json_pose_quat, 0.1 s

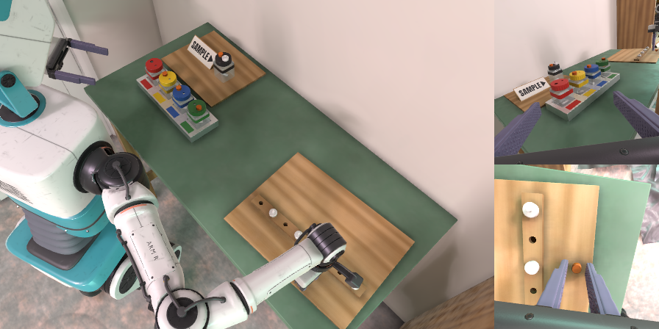R 110 -664 30, 0 0 -100, -91 42 0, 31. L 444 202 118, 33 -92 -21, -94 -33 0, 128. Base. Camera -199 -640 996, 48 23 -84, 43 -90 0
{"right": {"position": [0.110, -0.664, 0.030], "rotation": [0.000, 0.539, -0.843, -0.001], "gripper": 0.031}, "left": {"position": [0.444, 0.202, 0.118], "rotation": [0.363, 0.635, -0.448, 0.514], "gripper": 0.128}, "base": [0.000, 0.000, 0.000]}

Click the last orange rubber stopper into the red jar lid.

{"right": {"rotation": [0.001, 0.539, -0.843, -0.002], "gripper": 0.023}}
